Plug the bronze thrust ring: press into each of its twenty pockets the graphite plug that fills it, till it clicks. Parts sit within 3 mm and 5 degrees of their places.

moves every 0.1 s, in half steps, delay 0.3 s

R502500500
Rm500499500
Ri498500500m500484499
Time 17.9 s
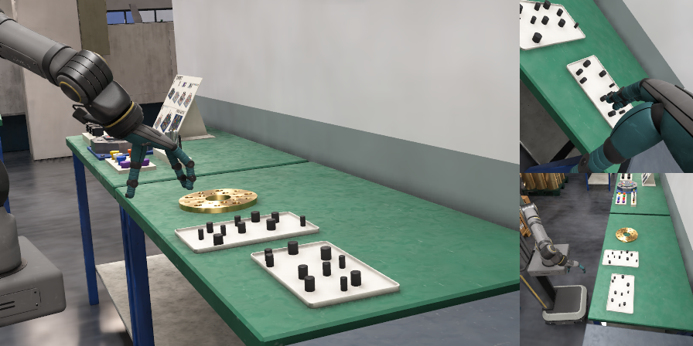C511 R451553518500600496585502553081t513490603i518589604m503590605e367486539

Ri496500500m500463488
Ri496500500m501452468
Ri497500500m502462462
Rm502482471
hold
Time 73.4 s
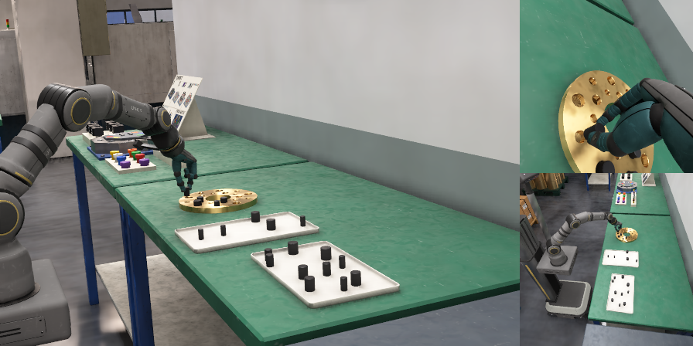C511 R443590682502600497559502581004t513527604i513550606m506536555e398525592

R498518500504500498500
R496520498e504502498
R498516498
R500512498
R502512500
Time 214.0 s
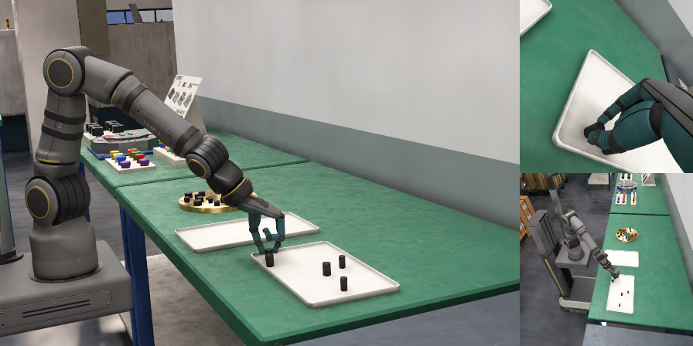C511 R495596565498600496600502507004t513528605i513552606m506537562e408507577

R500492502m500500497
R500482502t500508498m500500497
R504466508500498500500
R509458518500496500500
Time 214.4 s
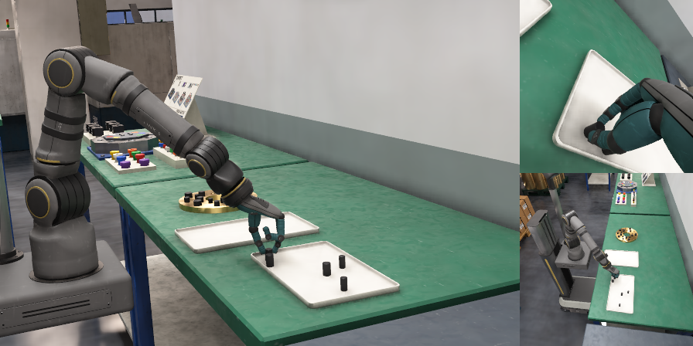C511 R495596565498600496600502507003t513529605i513552605m506537559e408507577

R520456543500492500500m500500498
R530464570502490500500
R536474598502488500500
R534482612500486500500
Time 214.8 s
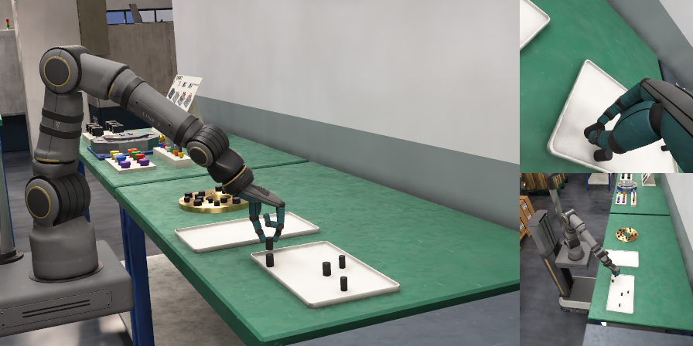C511 R496590567498600496600502508003t512529605i513552606m506537557e405506578

R529488619500484500500
R523492621500484500500
R513494623502484498500
R505496624502484498500
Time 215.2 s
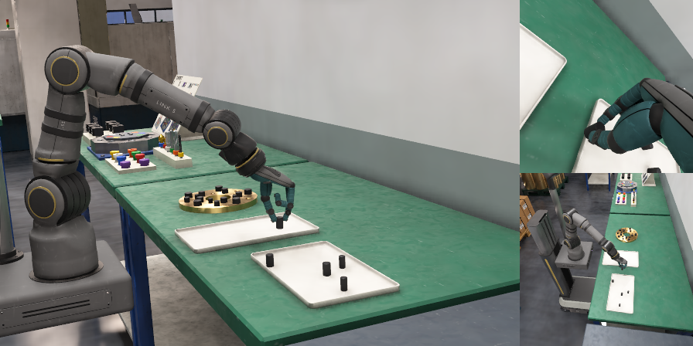C511 R502585585498600496599502517003t512529605i513552606m506537555e407506581

R501494620502484498500
R499494618500484500500e521508515
R493496621500484500500
R487500623500484500500
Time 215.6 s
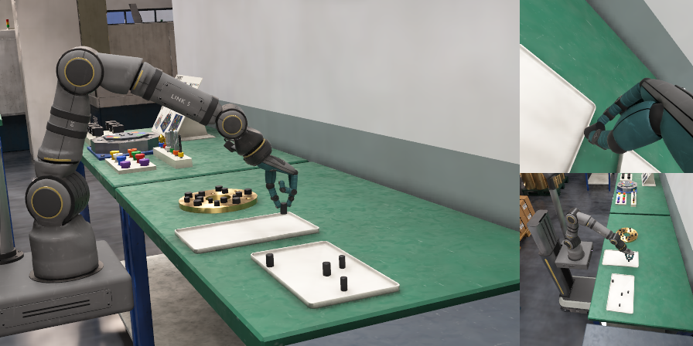C511 R504584609499600496596501527003t512529605i513552606m506537555e410507584

R481504623502484500500
R477504620502484500500
R471502620502486500500
R465500622500486500500
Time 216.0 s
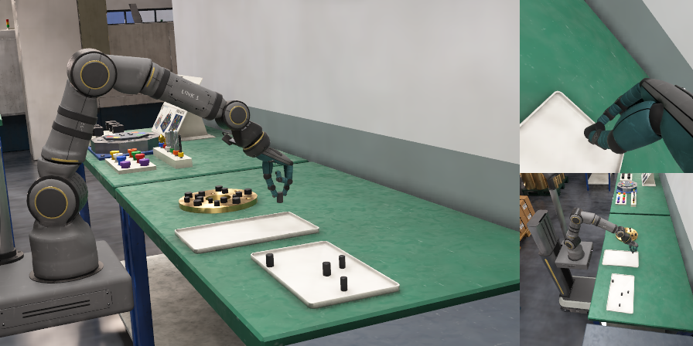C511 R502584632500600496593502537003t512529605i513552606m506537555e414509588

R461498620500484500500
R457496617502484498500
R452500605502486500500
R453504593502486500500
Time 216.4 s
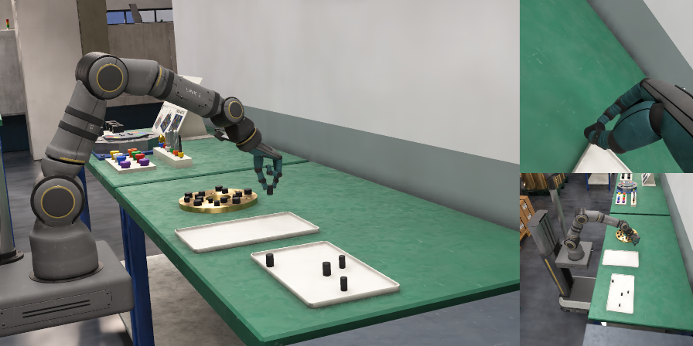C511 R497584655500600496589502546003t512529605i513552606m506537555e417511594

R458508578500488500500
R468510568500490500500
R477510551502492500500
R486512535502494500500
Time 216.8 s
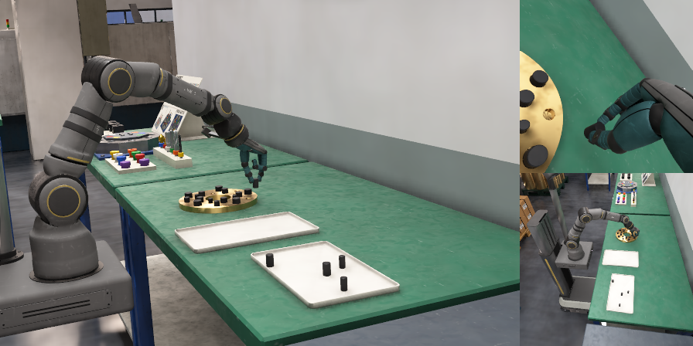C511 R488585674500600497584502554003t512529605i513552606m506537555e419513602

R493514516
R498516506
R500512500
R500508498
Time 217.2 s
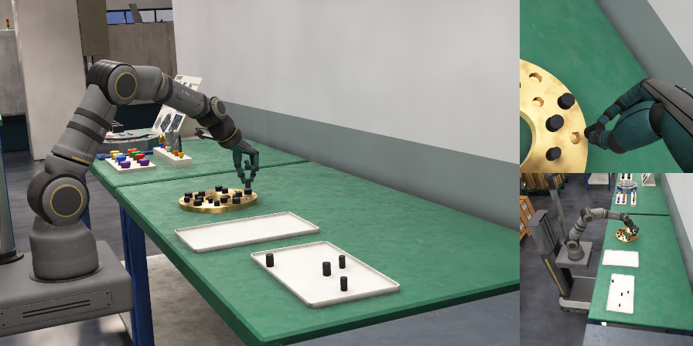C511 R483587684501600497581501558003t512529605i513552606m506537555e420515607

R500506496
hold
hold
hold
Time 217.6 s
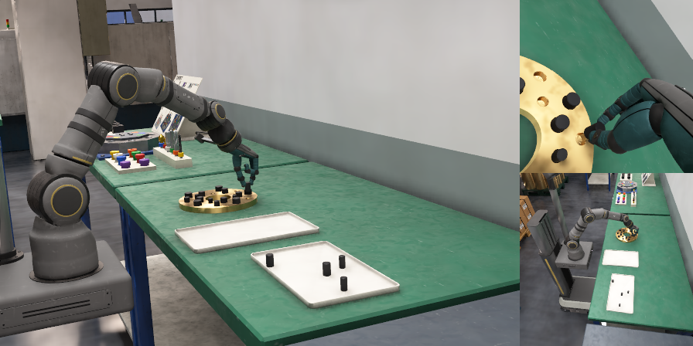C511 R483589684501600497581501558003t512529605i513552606m506537555e420516608

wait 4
R502498498
hold
hold
hold
R500510498
R502522498
R502524496
R502520496
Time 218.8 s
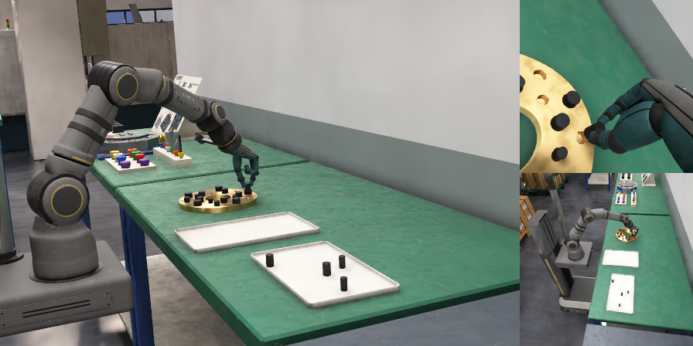C511 R483590684501600497581501558003t512529605i513552606m506537555e420516607

R500514498
R500512498
R502510498
R502510498
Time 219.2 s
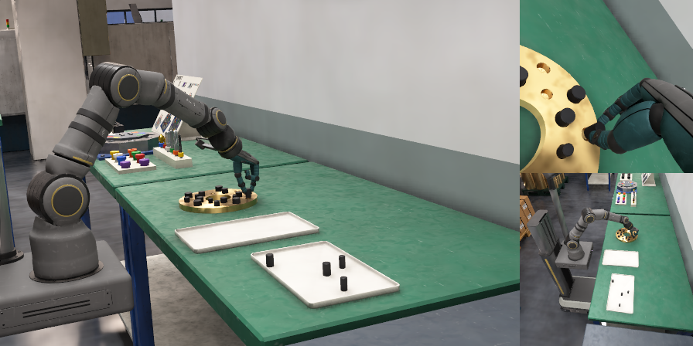C511 R483593684501600497581501558003t512529605i513552606m506537555e421517608

hold
hold
Rt502508498
hold
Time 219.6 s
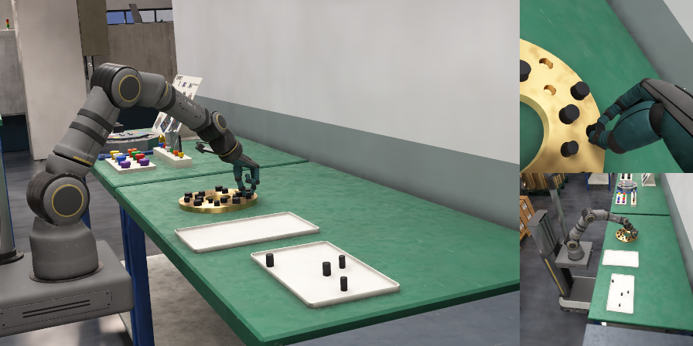C511 R483596683501600497581501558003t512529605i513552606m506537555e421517609

hold
R500504498t501510497i501491497m500500499
R500508498
R502510498498500500500m500501498
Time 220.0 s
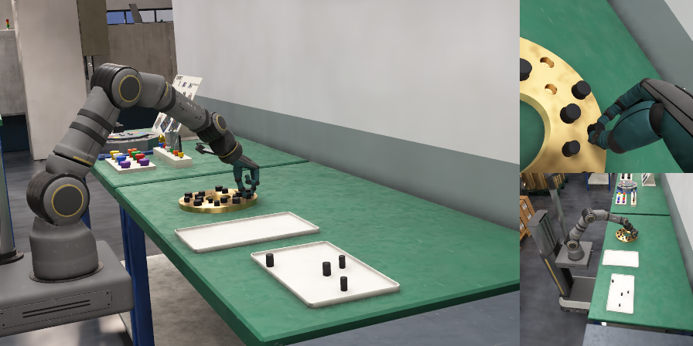C511 R483596683501600497581501558003t513529605i513552606m506537555e421517609

R502510498
hold
hold
R500502498
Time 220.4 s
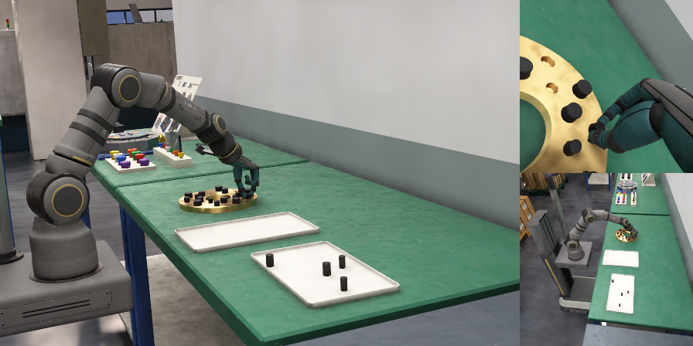C511 R483597683501600497581501558003t513529605i513551605m506537554e421517609

R500496498
hold
hold
hold
R500494498t500505499i501495499
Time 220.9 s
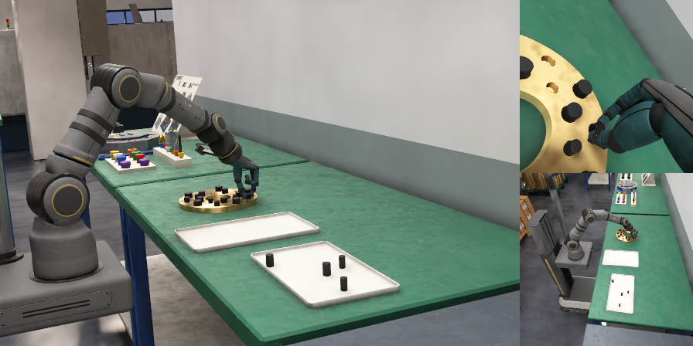C511 R483597683501600496581501558003t513529605i513551605m506538553e421517609

R502488498t500499500i500499500
R504474496i500501500
R507462488502502500500t500498500i500501500
R516460469500506500500t500497500i500503500
R529466446500510500500t500492500i500507500m500501503
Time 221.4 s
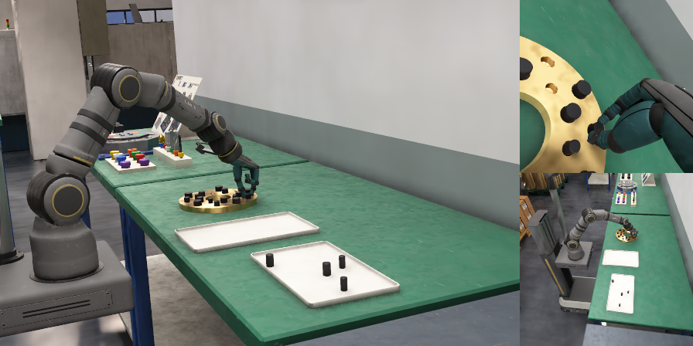C511 R483596683501600496581502558005t513528605i513552606m506538553e421517609

R542474422500512500500i500505500m500499505
R553482403500514500500m500497505
R554484391500516500500m499498506
R552484387500516502500
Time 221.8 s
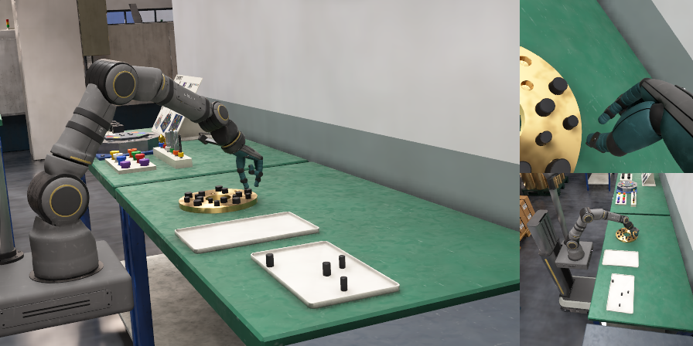C511 R487589677501600496584501555011t513524605i513556606m506538554e420515605

R548488385500516502500m500500502
R547494383500516500500m500500502
R543496383500516500500m500501502
R539498384498518500500
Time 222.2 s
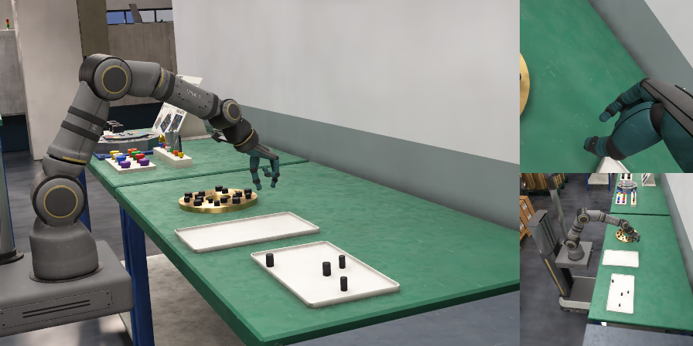C511 R497586656500600497589501546014t513520605i513558606m505536561e418512597

R531494380498518500500t500501500
R523494376500516500500
R517494375500516500500
R513500375500516500500
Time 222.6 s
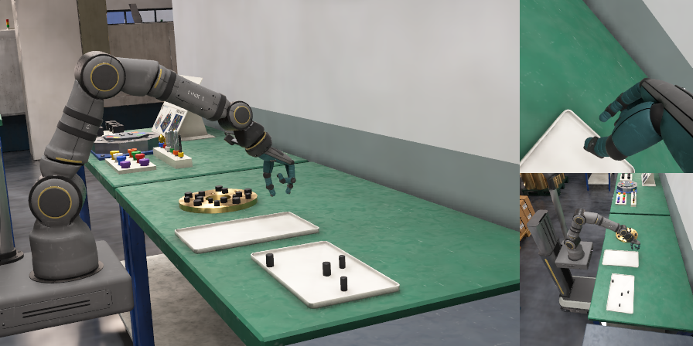C511 R505585634500600497593501536015t513520605i513558606m505537562e417510591

R507504375500516500500
R503506374500516500500
R497504374498518502500
R489500376498518502500
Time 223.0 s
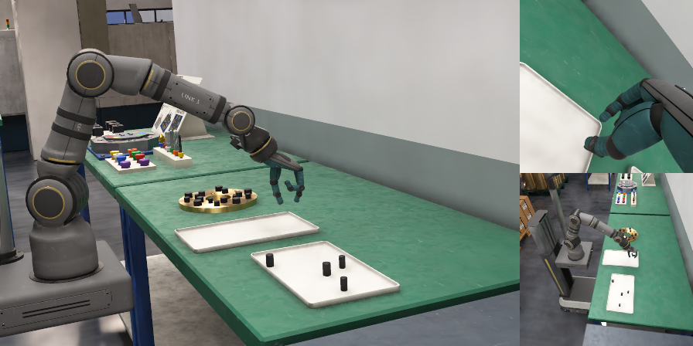C511 R508584611500600497597501526014t513521605i513558606m505537563e414508585

R479498377500516500500
R471498377500516500500
R467502386500516500500
R466504398498514500500
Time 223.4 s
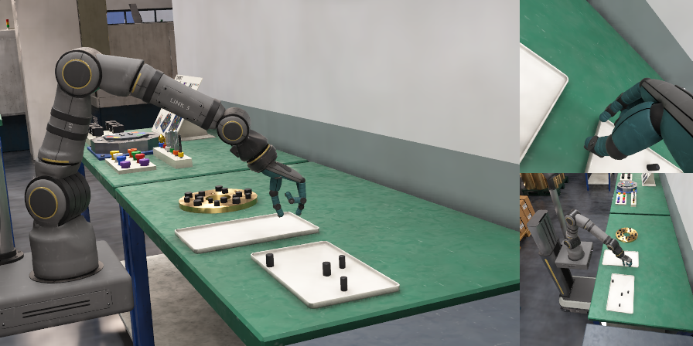C511 R507585587499600497599502515014t513521605i513558606m505537563e411508581

R469508414498512500500
R472508429500510502500
R479508449500508502500
R484510465500506500500
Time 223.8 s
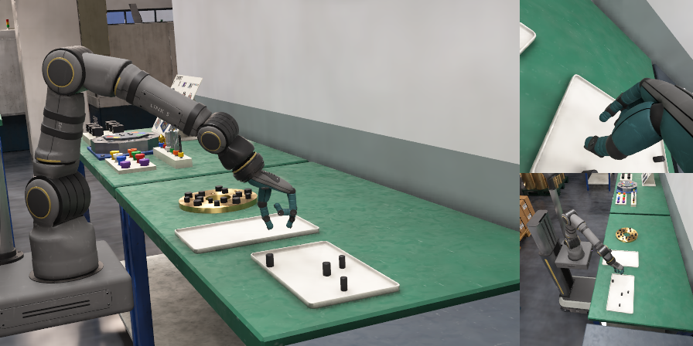C511 R500585566499600497600501505014t513521605i513558606m505537563e407507578

R491514480
R496516492
R500514498
R502510500
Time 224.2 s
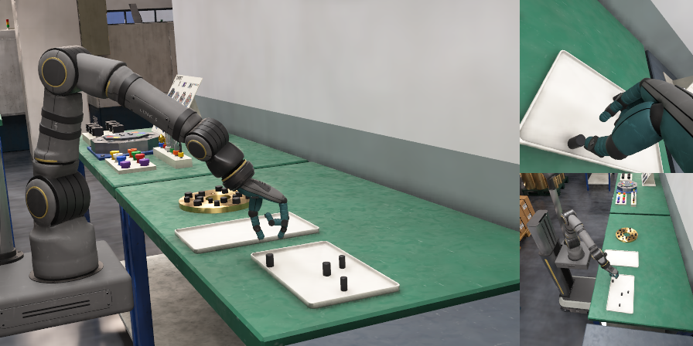C511 R496587557499600497600501500014t513521605i513558606m505537563e405506577

R500506500
hold
R500502500
hold
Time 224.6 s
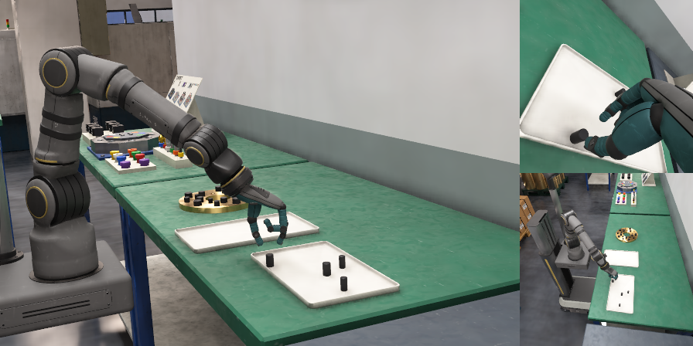C511 R496590556499600497600501500014t513521605i513558606m505537563e406507576

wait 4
R500500502
hold
hold
hold
R500510500e501502490
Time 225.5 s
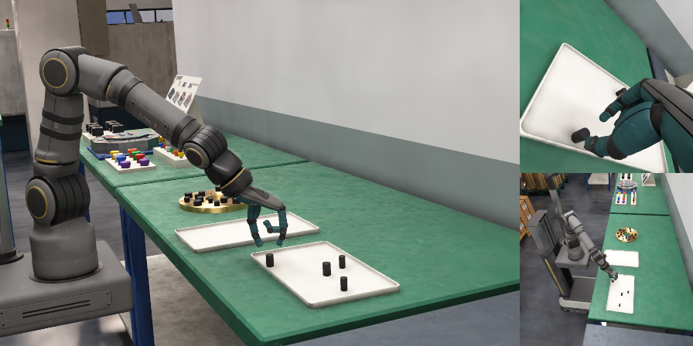C511 R496590556499600497600501500014t513521605i513558606m505537563e406507576

R500520500500500502500
R498528500
R498526502
R500522502
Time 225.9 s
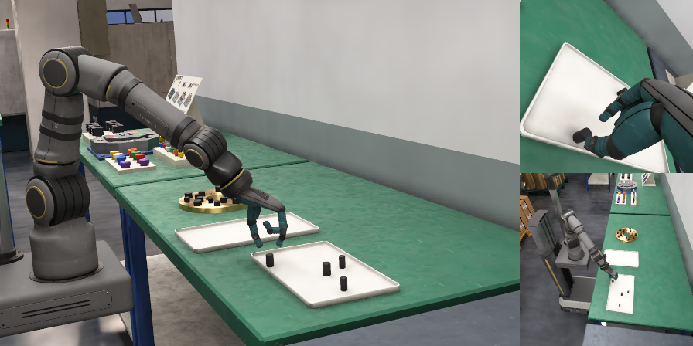C511 R496591556499600497600501500014t513521605i513558606m505537563e406507576

R500516500
R502510500
hold
hold
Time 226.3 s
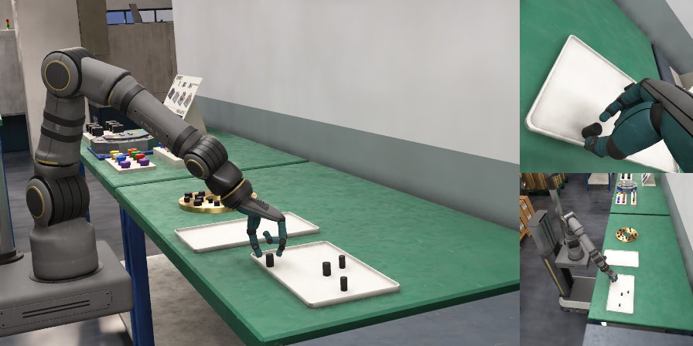C511 R495596557498600497600502500014t513521605i513558606m505537563e408507574

R500500500
hold
Rt500506500i500494500
hold
R502498502t500506500i500494500
Rt499506500i500493500
Rt499506500i500494500
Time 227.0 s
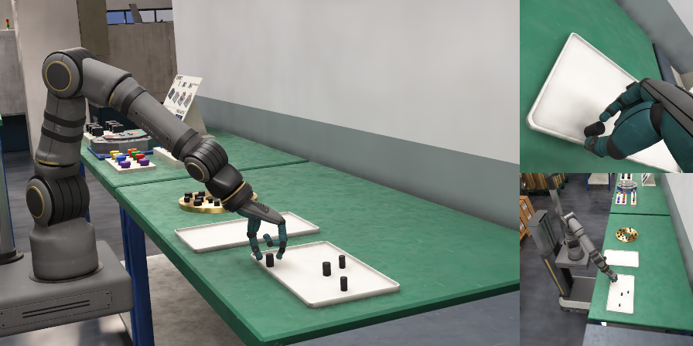C511 R495597557498600497600502500013t513522605i513558606m505537563e408508573

Rt500503499i500497499
Rt501507497i501494497m500500498
Ri501493497m500500497
R500496500t501509498i501491498
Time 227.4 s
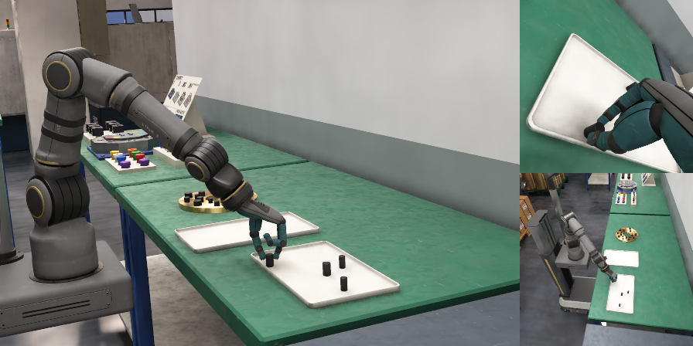C511 R495596557498600497600502500004t513527605i513551606m505537563e408508573

R498486500t501509498m500500497
R500472504m500500497
R505460510498498500500
R516458527500494500500
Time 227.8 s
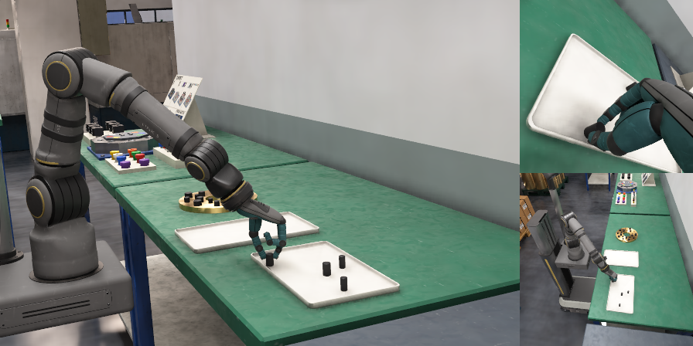C511 R495596557498600497600502500004t513528604i513551606m505537560e408508573

R533466550500490500500m500500497
R542478578500486500500
R548486599500484500500
R543488614500482500500
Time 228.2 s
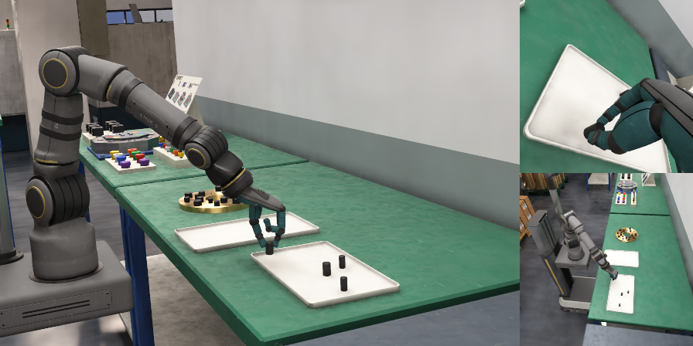C511 R496590559498600497600502501003t513528605i513551606m505537558e406507576

R537488620500482500500
R529490623500482500500
R521492623502482500500
R513492623502480500500
